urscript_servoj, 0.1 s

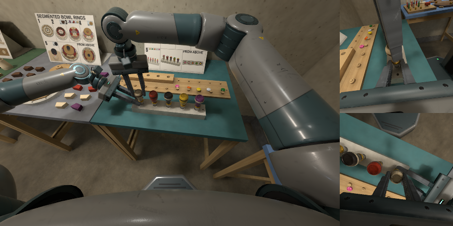R joints 98 -2 -86 90 -82 94 -95, 516 145 103, 1 0 -100, -12 99 0, 39. L joints 78 61 -87 110 -44 52 -71, 517 153 49, -11 -85 -52, -99 13 0, 26. Torso joints 581. Base. Camera 127 2 471, 60 0 -80, 0 -100 0
servoj([1.7191, -0.0317, -1.4980, 1.5680, -1.4301, 1.6383, -1.6569]) # right
rq_move(177) # right
servoj([1.3620, 1.0732, -1.5246, 1.9202, -0.7727, 0.9146, -1.2381]) # left
rq_move(204) # left
set_torso([0.581])
set_base([0.000, 0.000, 0.0000])

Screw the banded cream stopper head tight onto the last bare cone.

servoj([1.7504, -0.0324, -1.5446, 1.5646, -1.3962, 1.5955, -0.9542]) # right
rq_move(255) # right
servoj([1.3742, 1.0705, -1.5429, 1.9207, -0.7777, 0.9106, -1.2345]) # left
rq_move(223) # left
set_torso([0.580])
set_base([0.000, 0.000, 0.0001])
